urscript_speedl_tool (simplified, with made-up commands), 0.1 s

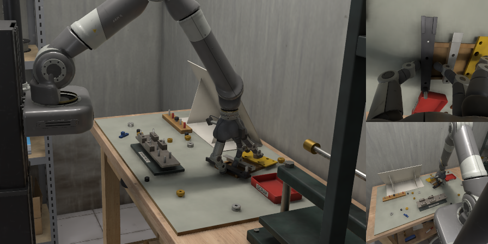R 174 668 1541, 5 100 4, 77 -7 64, 33, tips 0 -29 176, 30 123 158, 0 27 178, -30 123 158. Base. Camera 707, 1 32 95, 100 -3 0

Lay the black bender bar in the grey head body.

speedl(in_tool([0.000, -0.007, -0.003, 0.00, 0.00, 0.00]), a=5)
rq_move(200)
set_thumb([0.000, 0.000, 0.000])
set_index([0.000, 0.000, 0.000])
set_middle([0.000, 0.000, 0.000])
set_ring([0.000, 0.000, 0.000])
set_base([0.000, 0.000, 0.00])
